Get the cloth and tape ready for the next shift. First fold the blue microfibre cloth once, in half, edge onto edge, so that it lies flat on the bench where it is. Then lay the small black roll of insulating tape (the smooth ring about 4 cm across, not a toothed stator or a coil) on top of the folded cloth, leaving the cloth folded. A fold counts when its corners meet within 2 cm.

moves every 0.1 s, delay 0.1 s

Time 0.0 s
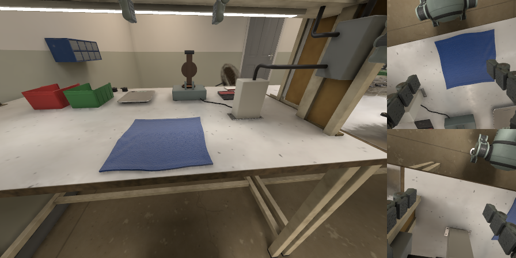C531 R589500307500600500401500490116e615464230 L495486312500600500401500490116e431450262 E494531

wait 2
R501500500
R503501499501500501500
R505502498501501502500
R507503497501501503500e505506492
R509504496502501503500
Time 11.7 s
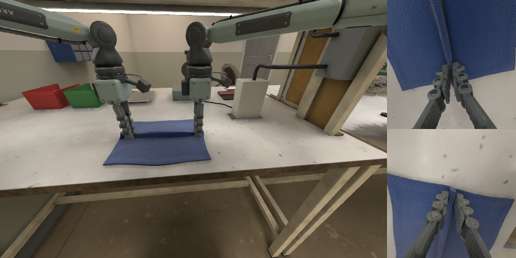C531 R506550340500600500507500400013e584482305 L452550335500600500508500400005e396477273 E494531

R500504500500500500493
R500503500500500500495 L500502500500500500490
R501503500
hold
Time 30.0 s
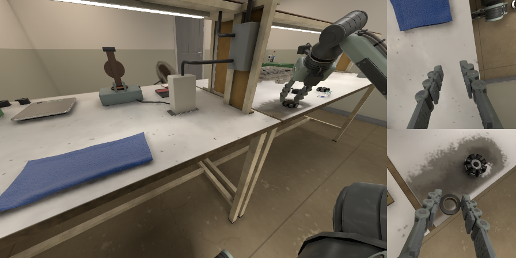C532 R595536374519581555596494474038e627541292 L400529268495599509548510413034e377491184 E470531

R453501472492490503500
R452501472492490503500
R452501472492489502500
R453501472492489502500
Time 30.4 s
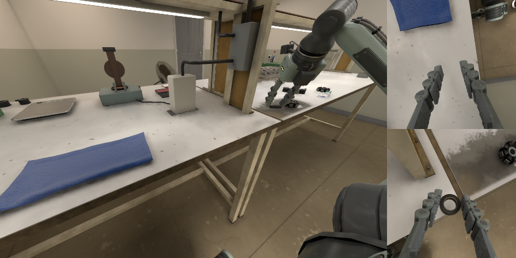C532 R574536361509587548599495490038e626535296 L400529268495599509548510413034e377491184 E470531

R452501472493489502500
R452501473494489502500
R451501474495489503500
R451501475497489503500
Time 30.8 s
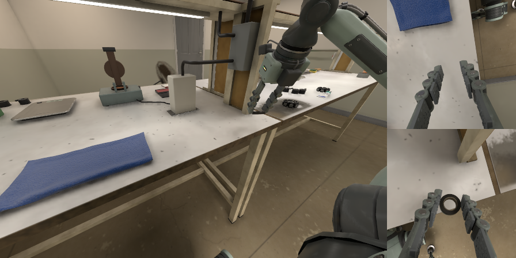C532 R554536349500591541600497507038e622526303 L400529268495599509548510413034e377491184 E470531

R450501476498489503500
R449501477500489504500e484472516
R449502479501490504500e482469515
R449501479503490504500e478468516
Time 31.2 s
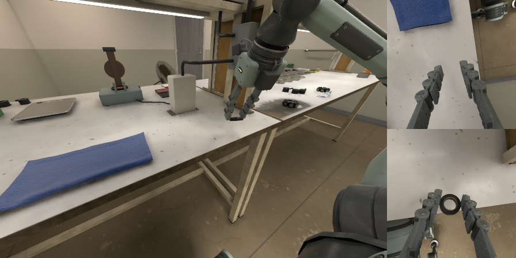C532 R532536338491592539597500522038e615514311 L400529268495599509548510413034e377491184 E470531

R448502480504489505500
R448502481505489505500
R448501482506490505500
R447501482507490505500e462469515
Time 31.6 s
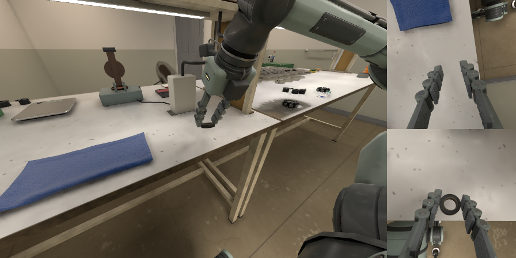C532 R509537330480588543593503537038e603500319 L400529268495599509548510413034e377491184 E470531

R447502482507489505500e459469513
R447502482506489505500e455473513
R448502482506490505500e452476511
R448502482507490505500e450479508
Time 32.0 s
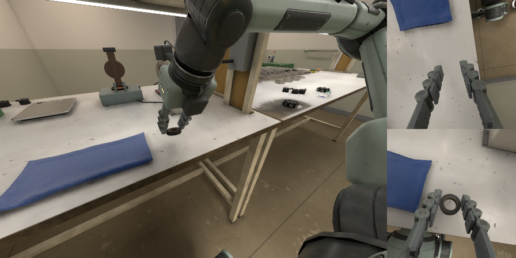C532 R486538322468582548586503551038e584486326 L400529268495599509548510413034e377491184 E470531

R448501481507489505500e449482505
R448501481506489505500e448486503
R448501482506490505500e448488501
R449501482506490505500e450491498
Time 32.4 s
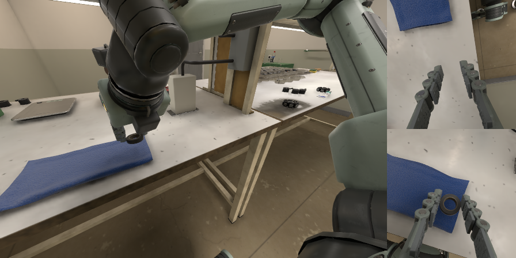C532 R464538314456574551577502563038e561477328 L400529268495599509548510413034e377491184 E470531

R456501484506491504500
R467502488504493503500
R479501493502496502500
R491501497501498501500
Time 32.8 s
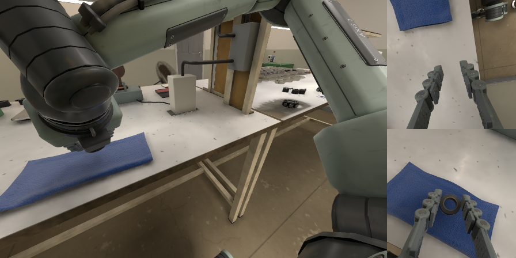C532 R445538308446567552569500572038e542474327 L400529268495599509548510413034e377491184 E470531

hold
hold
R500500500
R500504499
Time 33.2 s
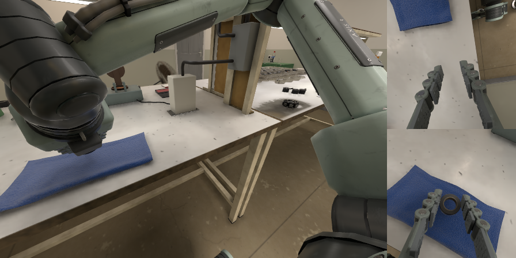C532 R443539307445566551568500574038e540474327 L400529268495599509548510413034e377491184 E470531

R500511499
R501517499
R501518499499499500500
R500514499
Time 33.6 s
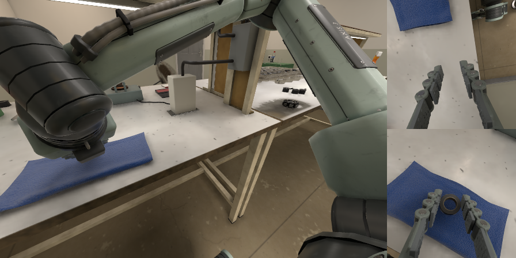C532 R443543307445566551568500573038e538476328 L400529268495599509548510413034e377491184 E470531

hold
R500501500500500500520
hold
hold
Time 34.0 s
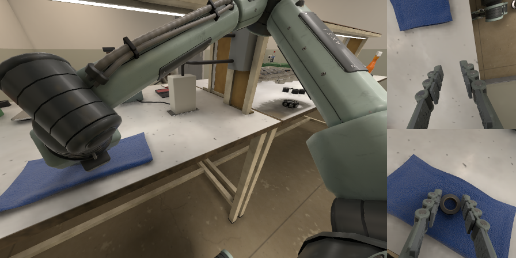C532 R443547306444566550567500574038e537478329 L400529268495599509548510413034e377491184 E470531

hold
hold
hold
hold
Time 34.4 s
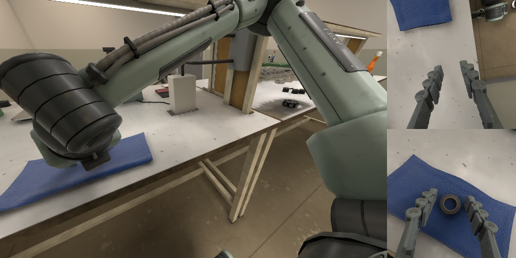C532 R443547307444566550567500574058e537478329 L400529268495599509548510413034e377491184 E470531

hold
R501495499
R502486498
R506476499
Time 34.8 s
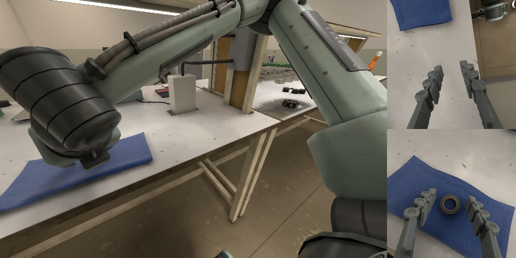C532 R443545306444566550567500574058e538477329 L400529268495599509548510413034e377491184 E470531

R513469502
R522467508
R532471514e551500497
R537475518e557506497
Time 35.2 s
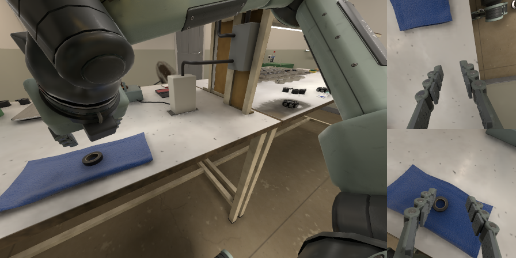C532 R451531308444566550567500574058e549474327 L400529268495599509548510413034e377491184 E470531

R538477519e557513497
R532481517e546514496
R524486513
R514492508
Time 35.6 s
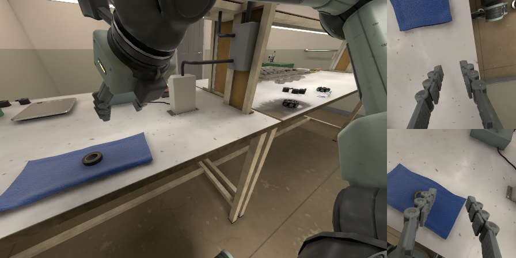C532 R466522316444566550567501574058e574479326 L400529268495599509548510413034e377491184 E470531

R506497503
hold
hold
hold
